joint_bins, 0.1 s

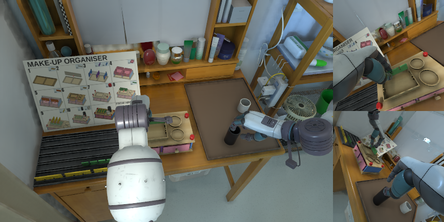R joints 77 44 -109 128 -10 -63 85, 531 -7 890, 38 8 -92, 80 48 37, 12, tips 21 35 153, 23 81 155, 9 55 93. L joints 28 33 -11 101 40 -66 4, 708 295 883, 7 -12 -99, -97 24 -10, 0, tips 21 -48 153, 30 -68 155, 6 -68 154. Torso joints 546. Base. Camera 223 442 1605, 55 -26 -79, -39 -92 4

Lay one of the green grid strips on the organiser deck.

128 128 128 128 128 128 128 27 128 128 128 128 128 128 128 128 128 128 128 128 127 128 129 127 0 128 128 128 128 128 128 128 128 128 128 128 128 128
